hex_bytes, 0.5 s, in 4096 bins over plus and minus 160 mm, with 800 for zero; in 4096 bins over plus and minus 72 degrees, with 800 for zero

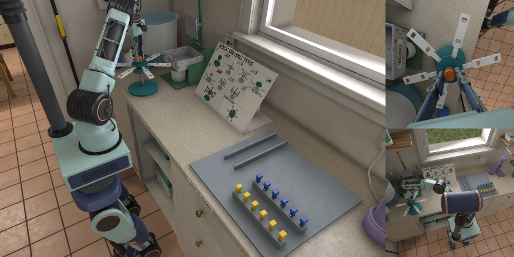R -285 594 1332, 1 100 0, -51 0 -86, 31. Base. Camera 793, 0 63 78, 100 0 0

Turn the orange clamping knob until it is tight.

8008008007FF7FD84CCC4800800800
